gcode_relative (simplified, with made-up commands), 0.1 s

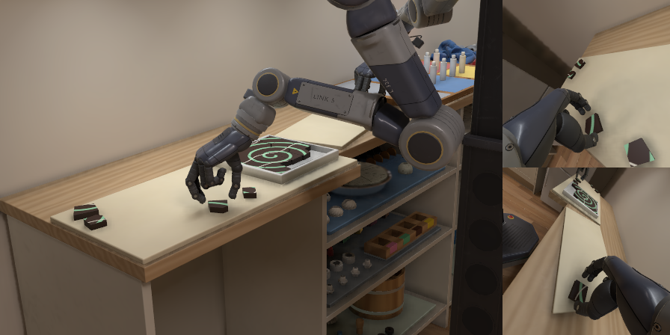R 484 -504 44, 1 1 -100, 24 97 1, 48, tips 15 16 125, 23 78 126, 6 78 125, -10 40 66, -21 39 59. L 333 292 45, 1 1 -100, -62 -78 -2, 45, tips 15 -17 124, 24 -76 125, 6 -76 125, -10 -40 66, -21 -39 59. Base. Camera -543 1140 532, 64 -69 -34, -74 -67 -4

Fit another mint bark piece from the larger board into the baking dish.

T1 G91 G1 X0.0 Y0.0 Z0.0 A0.0 B0.0 C0.0 S47.8
T2 G91 G1 X0.0 Y0.0 Z-1.1 A0.0 B0.0 C0.0 S44.6
